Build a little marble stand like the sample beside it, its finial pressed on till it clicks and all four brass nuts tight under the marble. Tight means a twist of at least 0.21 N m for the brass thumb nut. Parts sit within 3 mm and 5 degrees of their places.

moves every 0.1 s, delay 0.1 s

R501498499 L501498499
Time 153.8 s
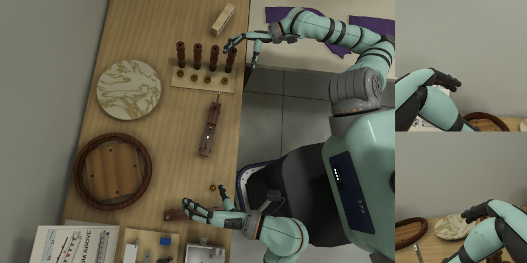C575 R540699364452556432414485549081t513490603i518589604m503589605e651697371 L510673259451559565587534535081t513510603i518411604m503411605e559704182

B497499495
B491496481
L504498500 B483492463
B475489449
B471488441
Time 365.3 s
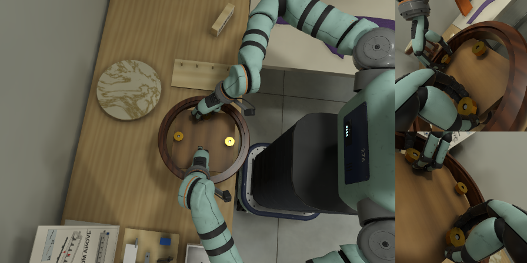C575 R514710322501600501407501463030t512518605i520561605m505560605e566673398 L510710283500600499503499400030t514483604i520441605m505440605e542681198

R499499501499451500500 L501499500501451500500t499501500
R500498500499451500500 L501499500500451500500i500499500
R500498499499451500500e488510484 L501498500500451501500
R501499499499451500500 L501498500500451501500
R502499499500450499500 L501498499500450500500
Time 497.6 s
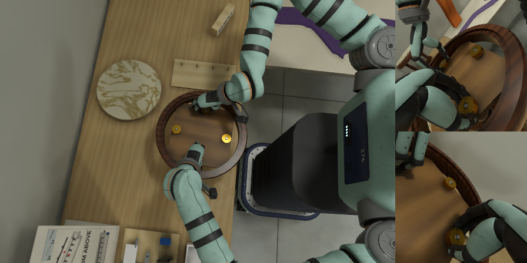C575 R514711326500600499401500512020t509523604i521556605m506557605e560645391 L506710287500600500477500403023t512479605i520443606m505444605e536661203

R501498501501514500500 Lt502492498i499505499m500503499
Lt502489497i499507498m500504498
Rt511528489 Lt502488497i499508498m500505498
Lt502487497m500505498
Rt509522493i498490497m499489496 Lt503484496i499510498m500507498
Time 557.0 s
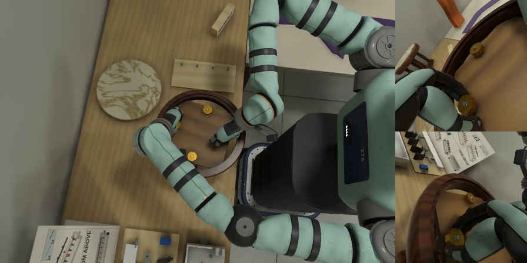C575 R527711301500600500407500463023t513521604i520556605m505556605e554649383 L490711313500600500467500405037t514485605i520436606m505435605e533663242

Rt500514496i499492498m500494498
Rt501516496i499491498m500493498
hold
Rt501515496
Rt501513497i498492498
Rt500511497i498493498m500495498
Rt500509498i498494498 L502498499
Rt500508499i499495499m500496499
Rt500507499m500497499
Rt500508498
Rt500507498i499496499
Rt500505499i499497499m500498499 L502493500500499500500t499501500i500499500m500498500
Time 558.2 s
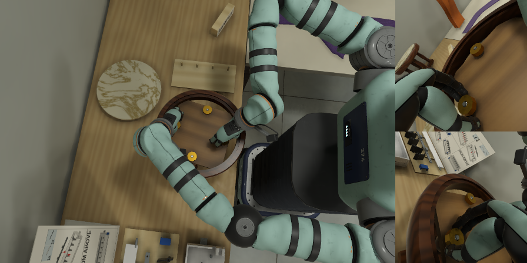C575 R527711301500600500407500463022t512522604i521556606m505556605e554649383 L490711313500600500467500405036t513485605i520436606m505436605e532663242

Rt500504499 L502483500500497500500
Rt500506499i499496499m500497499 L503480497500492500500
Rt500509498i499494499m500496499 L505486491500488500500
Rt500511497i499493498m500495498 L507492486500485500500
L509495484500483500500
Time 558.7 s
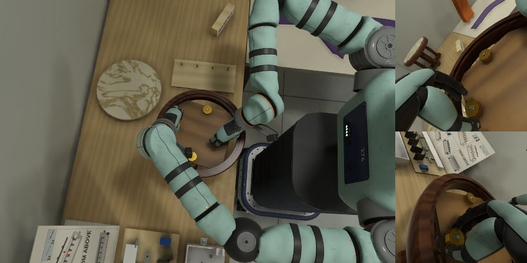C575 R527711301500600500407500463022t512522604i521556605m505556605e554649383 L491704311500600500481500402039t513486605i520435606m505435605e531659235

Rt500510498 L510495484500483500500
Ri499494499m500496499 L510496484500483500500
L510497484500483500500
L510498484500483499500
Rt501509498 L509499484500483499500
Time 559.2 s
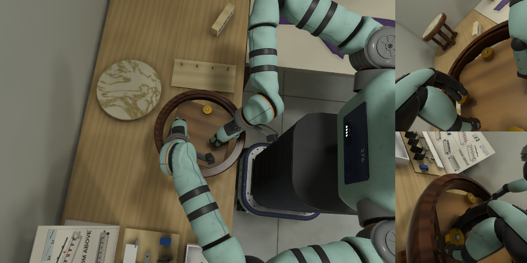C575 R527711301500600500407500463022t512522604i521556606m505556605e554649383 L496703302499600500515500401039t513486605i520435606m505434605e533652217

Rt501507498i499495498m500497499 L509499484500483500500
Rt500505499i499496499 L510499484500483500500
Rt500504499i499497499m500498500 L510500484500483500500
Rt500506499i499496499m500497499 L510501484500483499500
Rt501508498i499495499 L509501485500484499500e506486492
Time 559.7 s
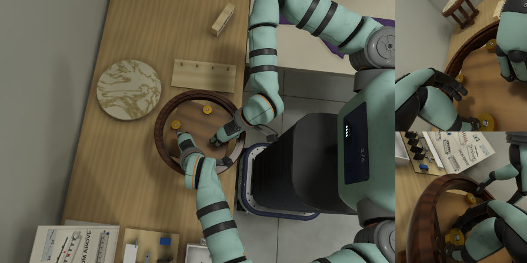C575 R527711301500600500407500463023t512521604i521556605m505556605e554649383 L500704293500600500547500412039t513486605i520435606m505434605e537644206

L507504488500486500500
L505508494500490500500
L503512498500494500500
Rm500496499 L501513499500496500500
Rt501508498 L501509500
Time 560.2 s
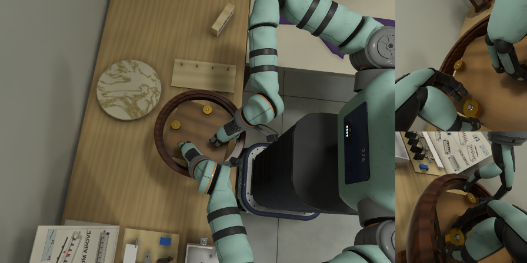C575 R527711301500600500407500463022t512522604i521556605m505556605e554649383 L503709288500600500564500423039t513486605i520435606m505434605e538641203

Rt501509498 L502504500499499500500
L502500500
L501498500500500500500
hold
hold
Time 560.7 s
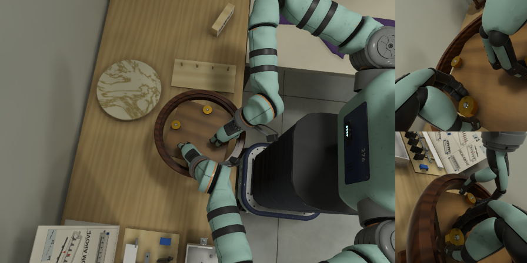C575 R527711301500600500407500463022t512521604i521556605m505556605e554649383 L503711288500600500565500424039t513486605i520435606m505434605e538642203

Rt501508499m500497499 L502499501t500494500i500507500m500506500
Lt500488500i500512500m500511500
Li500507500m500512500
Rt500506498 Lt500495500i500507500m500505500
Rt500505499i499496499m500498500 Lt501492498i499507498m500503499
Rt500503499i499497499m500499500 L501499500500501500500t502476491i498514495m500510495
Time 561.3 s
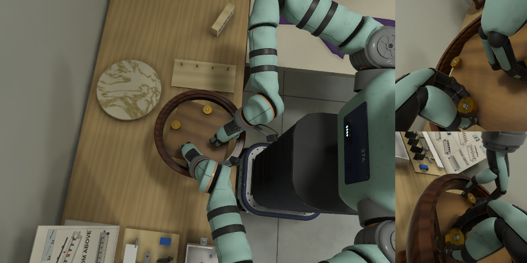C575 R527711301500600500407500463022t512521604i521556605m505556605e554649383 L503711289500600500565500424023t512479605i520443606m505443606e538642204

Rt500504499 L501499500500507500500t503471488i498516494m500513494
Rt500505499m500498499 L501498500500514500500
Rt501507499i499496499m500497499 L501498501500518500500t503469486i497518494m499514494
Rt501510498i499494499m500496499 L502498501500519500500t502465483i496521492m499516493
Rt501511497m500496498 L502498501500520500500t501462480i496522491m499516492
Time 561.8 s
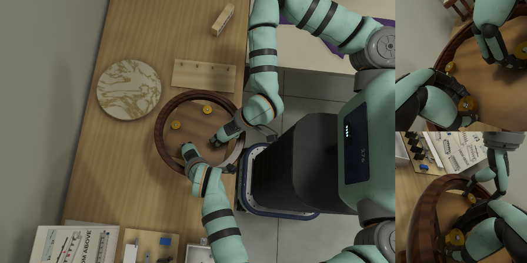C575 R527711301500600500407500463023t512521604i520556605m505556605e554649383 L503711288500600500547499412020t517477604i520444606m504445605e538644203

L502498501500520500500i497523490
Rt501509498m500497499 L503498501500520500500t497465482i498522491m501514493
Rt501508498i499495498 L502498501500520501500t495467484i498522492m502512494
L502498501500520501500t493469485i497520493
L501498501500519500500t492471487i496517494m502511495
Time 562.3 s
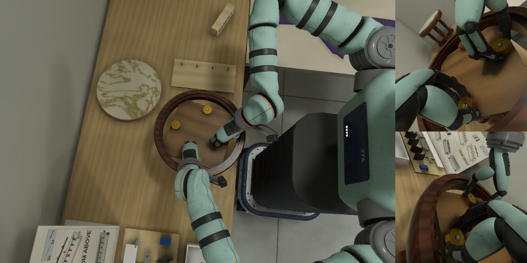C575 R527711301500600500407500463022t512522604i520556605m505556605e554649383 L503711289500600500511500401017t520475604i521446605m503446604e537651202

Rt501509498i499494499m500496499 L501498500500512500500t491473488i497515494
Rt501512497i498493498m500494498 L501498500t490475489i497513495m502510496
Rt501513497i498492498 L501498500500501500500t489476490
Rt501512497 Lt488476490
Rt501509498i499494499m500496499 Lt495482494i498510497m501508497
Rt500503500i500498500m500498500 Lt496494498i500503499m500503499
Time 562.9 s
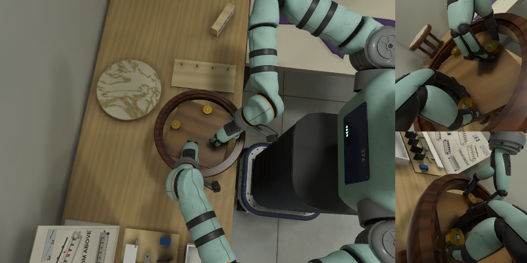C575 R527711301500600500407500463022t512522604i520557605m505556605e554649383 L503711289500600500498500400018t520476604i520446605m504445605e536655204

Rt500499500i500501500m500501500 Lt500501500i500499500m499500500
Rt500499500i500501500m500501500 Li500499500m500499500
Rt500498500i500502500m500502500 Lt499501500i500499500m500498500
Rt500498500i500502500m500503500 Lt499502500i500498500m500497500
R501498500t500494500i500506500m500507500 L501498500t498506500i500494500m500494500
R501498500t500494500i500507500m500507500 Lt494511500i500491500m501489500
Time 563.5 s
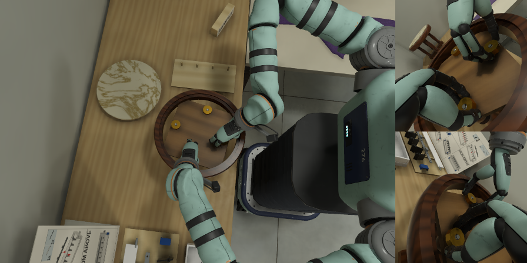C575 R527711301500600500407500463029t512519604i520560606m505561606e554649383 L503711289500600500497500400026t520480604i521442606m503441605e536655204

Lt493509500m502492500
Ri500502500 Lt494505500m502497500
Lt497501500m501501500
Li499500500
Rt500499500 Lt499499500
L502498500
R501496500 L502496500
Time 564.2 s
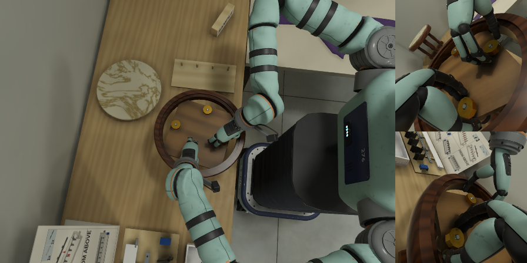C575 R527711301500600500407500463039t512514604i520565606m505566606e554649383 L503711289500600500497500400040t513487604i520434606m505435605e536655204

R501488500 L501488500
R502480500 L501480500
R502477500 L502477500
R502478500 L502478500
R501486500 L501486500
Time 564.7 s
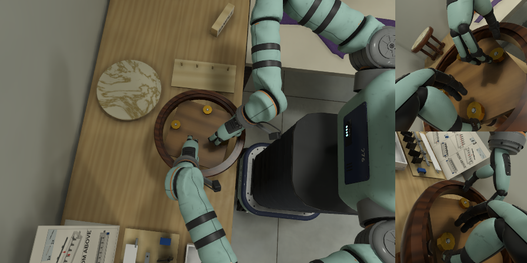C575 R527704301500600500407499463039t512513604i520565606m505566606e555644383 L503704289500600500497500400040t513487604i520434606m505435605e537651203

hold
hold
hold
hold
hold
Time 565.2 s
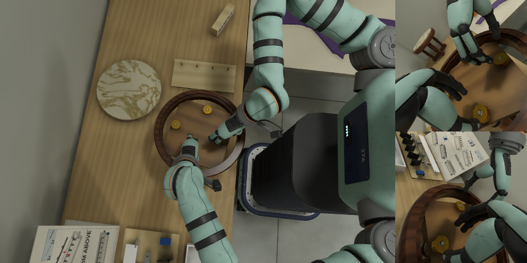C575 R527700301500600500407500463039t512513604i520565606m505566606e556641383 L503701289500600500497500400040t513487604i520434606m505435605e537650203

L500498500500499500500
L494495500503491497500
L484491499509478491500e502508493
L471486496515465484500e503516489
L459481489521455478500e505521485
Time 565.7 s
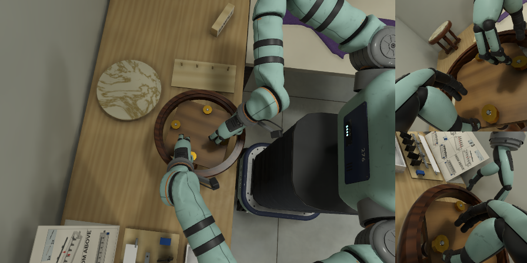C575 R527700301500600500407500463039t512513604i520565606m505566606e556641383 L498698289509599510521508403040t513487604i520435606m505435605e537651202

L450477479526448474500e508524481
L445475468530447472500e510524481
L445476459533450472500e512524481
L452479455532457476500e510520484
L462484458526467482500e509516487
